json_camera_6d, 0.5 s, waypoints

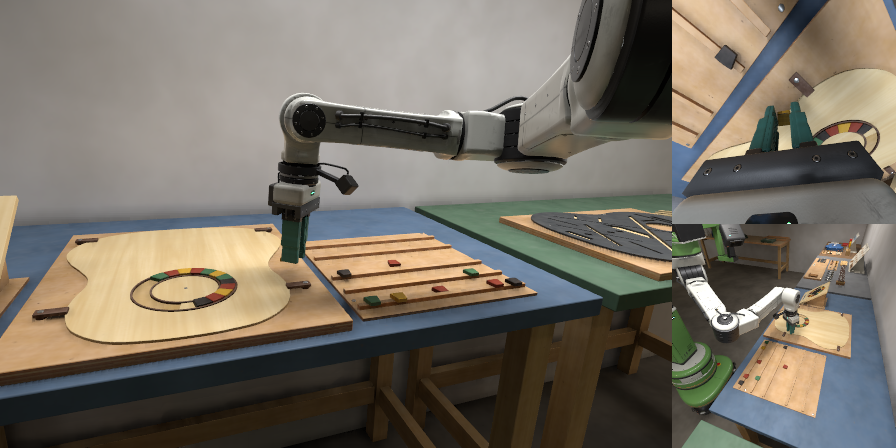R -72 49 722, -9 96 26, -27 22 -94, 21. Base. Camera 295, 4 -96 -27
{"arm": {"position": [-0.072, 0.049, 0.722], "rotation": [0.957, 0.157, -0.243, -0.273, 0.222, -0.936], "gripper": 0.021}, "base": [0.000, 0.000, 0.000]}

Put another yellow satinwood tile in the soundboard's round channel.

{"arm": {"position": [-0.249, 0.064, 0.668], "rotation": [0.977, 0.075, 0.200, 0.174, 0.269, -0.947], "gripper": 0.013}, "base": [0.000, 0.000, 0.000]}
